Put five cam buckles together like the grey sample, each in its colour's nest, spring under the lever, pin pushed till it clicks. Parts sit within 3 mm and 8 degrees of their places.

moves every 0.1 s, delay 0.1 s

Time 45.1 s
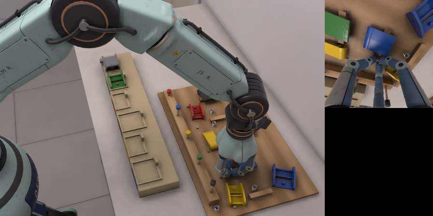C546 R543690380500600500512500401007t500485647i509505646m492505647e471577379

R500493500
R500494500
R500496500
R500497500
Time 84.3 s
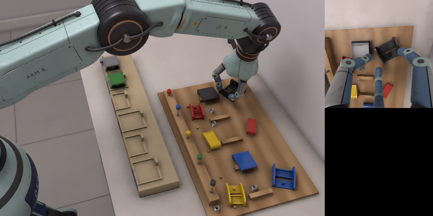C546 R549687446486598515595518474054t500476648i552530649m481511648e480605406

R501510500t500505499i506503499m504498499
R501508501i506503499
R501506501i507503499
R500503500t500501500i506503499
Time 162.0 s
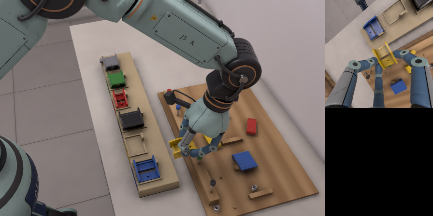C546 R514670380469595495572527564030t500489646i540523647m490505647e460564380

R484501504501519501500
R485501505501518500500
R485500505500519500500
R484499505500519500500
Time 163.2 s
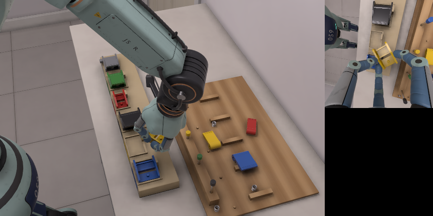C546 R493670387476595521595527487030t500489646i540523647m490505647e444552376

R483499506500519501500
R484500506500519501500
R484501506500519500500
R483502505500519500500
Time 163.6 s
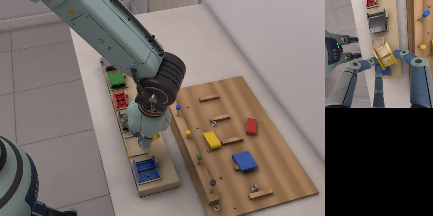C546 R487670390483595527588527460030t500489646i540523647m490505647e437548376

R483504505501518500500
R486509505501517500500
R488514505500515500500
R491515504500511500500
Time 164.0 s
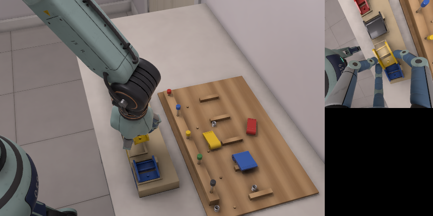C546 R480674392491594531575528439030t500489646i540523647m490505647e433546376

R494514503500507500500
R497510502
R499507501
hold
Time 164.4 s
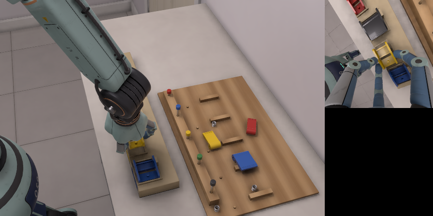C546 R479679393493594532571528435030t500489646i540523647m490505647e435547377

hold
hold
R499500500502500501500
R499501500505499502500
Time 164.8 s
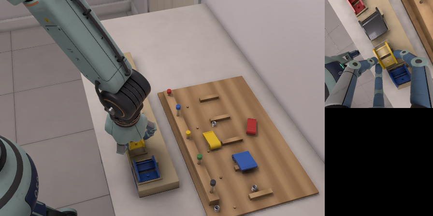C546 R479679393492594533571529435030t500489646i540523647m490505647e436547376

R500501500506499503500
R501501500506499503500
R501503501
R500506500
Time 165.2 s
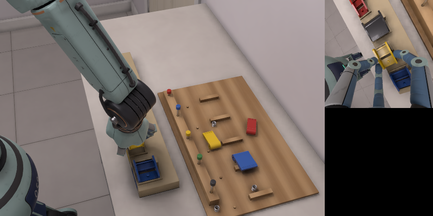C546 R479680393488591540570536439030t500489646i540523647m490505647e440549375

R499507500
R500507500
R500506501
R501505500
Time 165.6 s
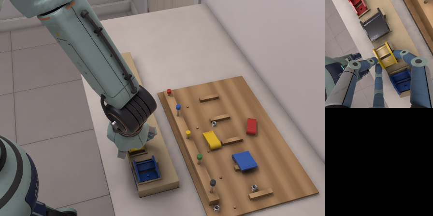C546 R479683394488591540570536439030t500489646i540523647m490505647e442551375

R500503500
hold
R500500500
hold
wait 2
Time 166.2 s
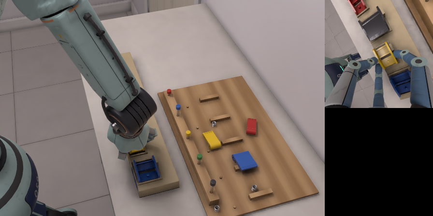C546 R479684394488591540570536439030t500489646i540523647m490505647e443551375

R501501500501501499500
R501501500502501499500
R501502500
R501503500501500500500
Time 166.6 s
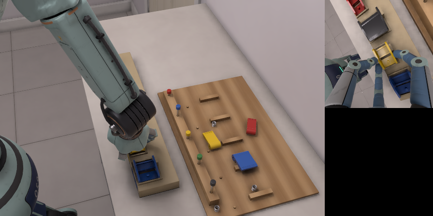C546 R479684394489590541570537439030t500489646i540523647m490505647e444552374

R500503500502500500500
R500503499
R500503499501500501500
hold
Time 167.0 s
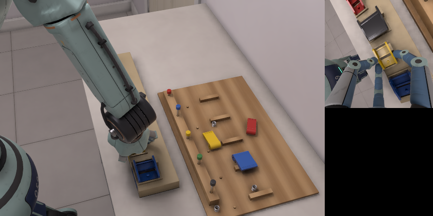C546 R479686393488589543570538439030t500489646i540522647m490505647e446553373

hold
Rt500497499i505503500m498502500
Ri506504500
Rt500497499i506504500m497502500
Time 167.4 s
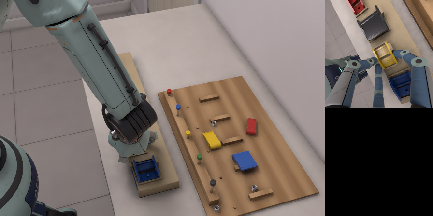C546 R479686393488589543570538439034t500487646i543524647m489506646e446553373

Rt500495501i503502500m497501500
Rt500497501i501500500m497501500
Ri499499500m497501500
Rm497502500
hold
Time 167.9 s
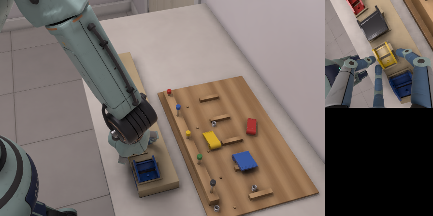C546 R479686393488589543570538439041t500483646i545526647m485507646e446553373

Ri500500499
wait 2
R500497500i500501500m500501501
R500494500
R500491500
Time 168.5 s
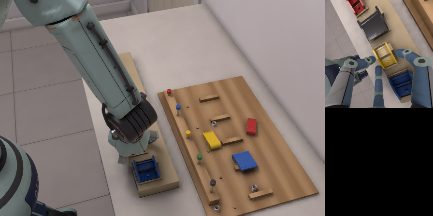C546 R479684393488589543570538439042t500483646i545526647m485509647e445552373

R501489500
R501489500
R500490499
R500494499
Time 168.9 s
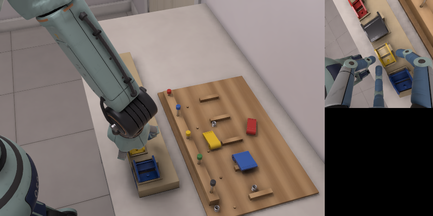C546 R479680393488589543570538439042t500483646i545526647m485509647e441550374

R500498500
hold
hold
R504497499499501500500i495497500
R510493497498502499500i490494500
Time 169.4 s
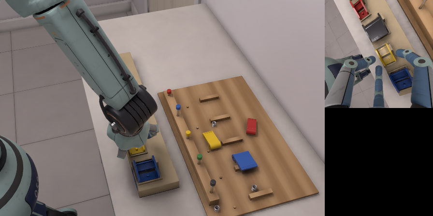C546 R480679393489590543569538439041t500483646i544526647m485509647e440550374

R518489495497503499500i490494500
R526486493496505499500i490494500
R533486490494507499500i490494500
R538489488493507499500i489494500
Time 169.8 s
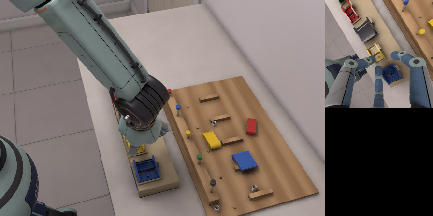C546 R490673390493592538565533432032t500483646i532518647m485509647e439549374

R542494487493508499500i489494500
R543498487493508499500i489494500
R543499487492508499500i495497499m501499499
R543500487492509499500t500504499i497498498m505497498
